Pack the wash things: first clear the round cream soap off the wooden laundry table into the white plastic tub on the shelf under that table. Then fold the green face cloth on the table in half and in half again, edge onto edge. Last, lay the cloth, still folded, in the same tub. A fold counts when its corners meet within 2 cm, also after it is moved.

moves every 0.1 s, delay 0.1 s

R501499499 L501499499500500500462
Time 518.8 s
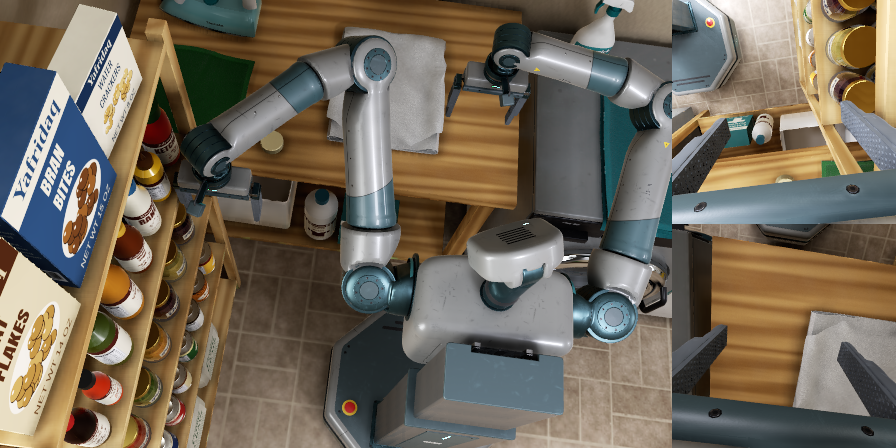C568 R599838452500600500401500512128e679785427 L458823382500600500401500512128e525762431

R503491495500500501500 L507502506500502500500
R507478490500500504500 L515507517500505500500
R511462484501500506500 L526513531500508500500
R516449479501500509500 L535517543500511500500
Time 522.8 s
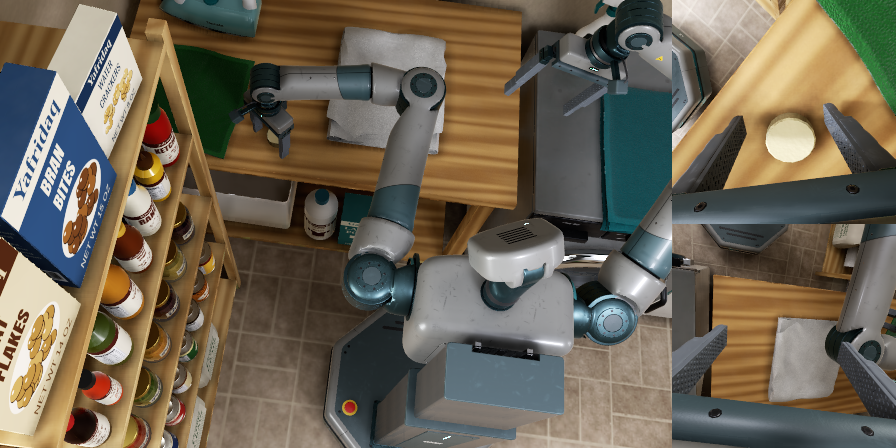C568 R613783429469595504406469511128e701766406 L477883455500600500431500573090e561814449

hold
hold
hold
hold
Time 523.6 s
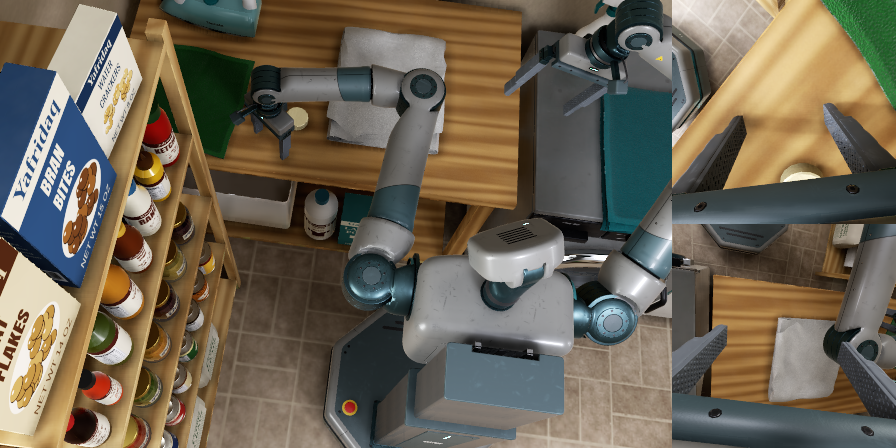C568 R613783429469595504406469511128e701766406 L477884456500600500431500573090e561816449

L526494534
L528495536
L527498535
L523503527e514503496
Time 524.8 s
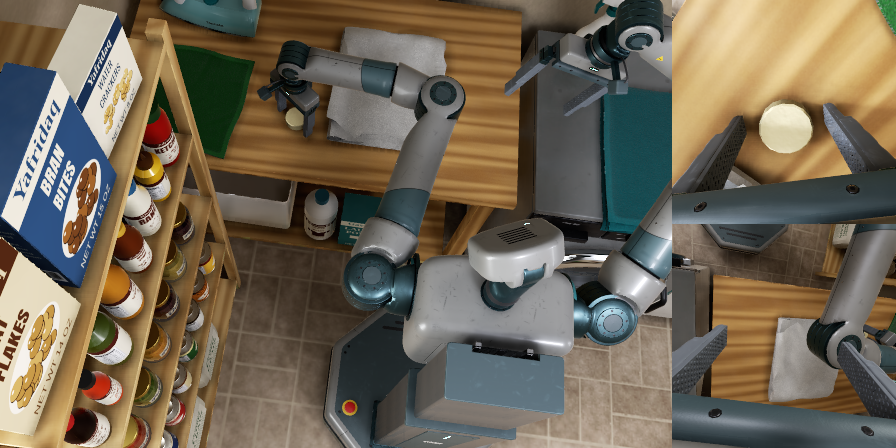C568 R613783429469595504406469511128e701766406 L492885473500600500431500573090e572817446

L500500499500500500460
L500499499
hold
hold
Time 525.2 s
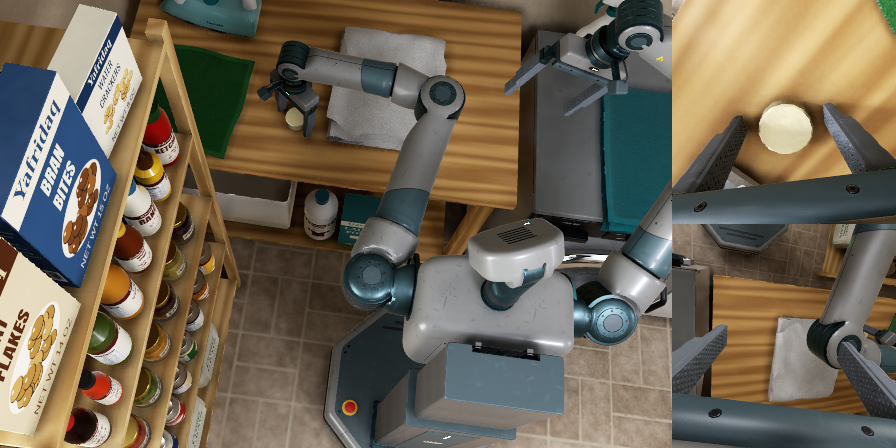C568 R613783429469595504406469511128e701766406 L491885473500600500431500573085e572817446

L500499499500500500460
L500499499500500500490
L500499499500500500490
L500499499500500500490
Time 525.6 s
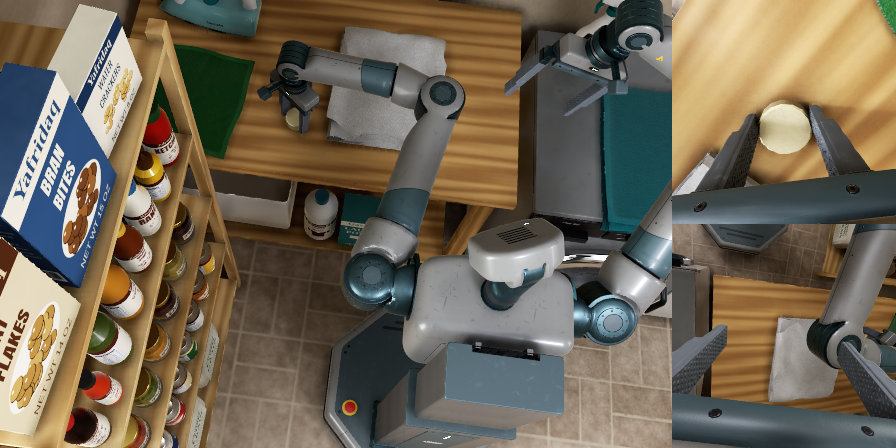C568 R613783429469595504406469511128e701766406 L491885473500600500431500573059e572817446

hold
hold
hold
hold
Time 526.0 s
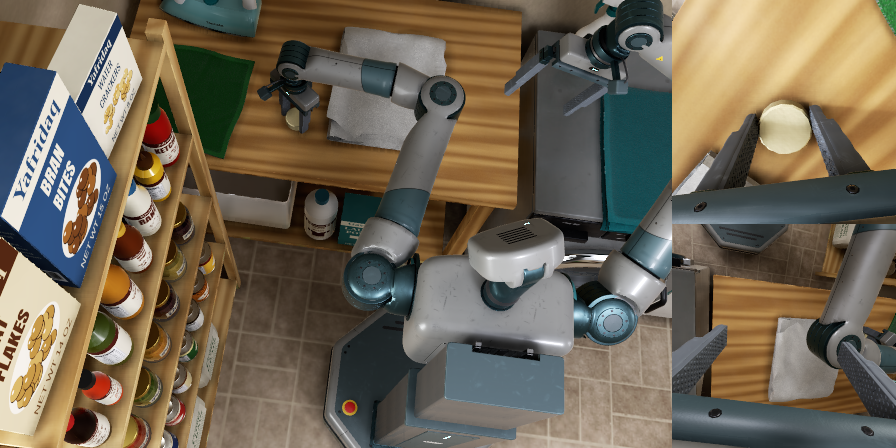C568 R613783429469595504406469511128e701766406 L491885473500600500431500573059e572817446

R500498499 L500498499
R500493499e500495501 L500493499e499496501
R500487498e500488501 L500486499e499489501
R500479498e500480501 L499478499e499481501
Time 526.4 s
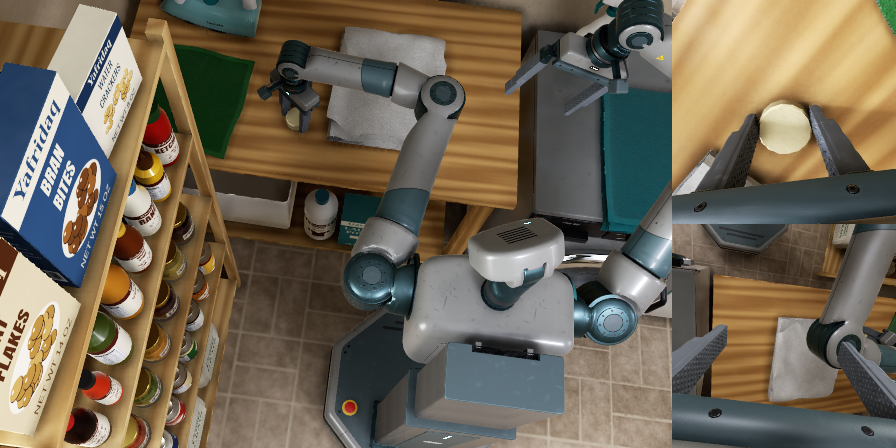C568 R614782430469595504406469511128e701766406 L492884473500600500431500573059e572816446

R500472498e499475501 L499472499e499475500
R500465498e497471501 L500465499e499470500
R499466499e497471502 L500466499e499470500
R499466499e497471502 L500466499e499470500
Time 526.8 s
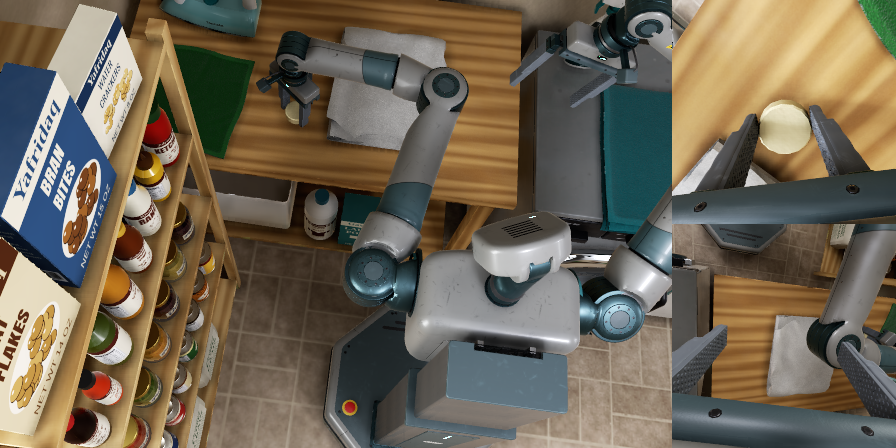C568 R614773429469595504406469511128e701758406 L491876473500600500431500573059e572809446

R500469499e498472502 L500469499e499471500
R500472499e500473502 L500471499e499473500
R500471498e500472502 L500470499e499472500
R500471498e500472502 L500470498e499472501
